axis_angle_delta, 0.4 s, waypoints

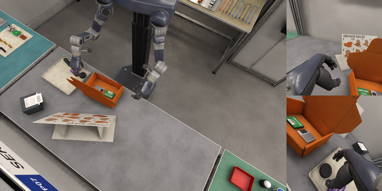R 494 -238 68, 0 0 -100, 97 23 0, 69, tips 15 5 124, 24 88 126, 6 89 125, -10 40 66, -22 39 60. L 524 257 206, 30 -64 -71, -91 -42 -1, 35, tips 15 -22 125, 23 -72 126, 6 -72 125, -10 -40 66, -22 -39 60. Base. Camera 955 482 1183, -41 -15 -90, -45 89 5

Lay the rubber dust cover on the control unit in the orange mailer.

right position: 0.0 0.2 -5.1; gripper: 6.9; thumb: 0.0 0.0 0.0; index: 0.0 0.0 0.0; ring: 0.0 0.0 0.0; little: 0.0 0.0 0.0
left position: 0.0 0.0 0.0; gripper: 3.5; thumb: 0.0 0.0 0.0; index: 0.0 0.0 0.0; middle: 0.0 0.0 0.0; ring: 0.0 0.1 0.0; little: 0.0 -0.1 -0.1
base: 0.0 0.0 0.0
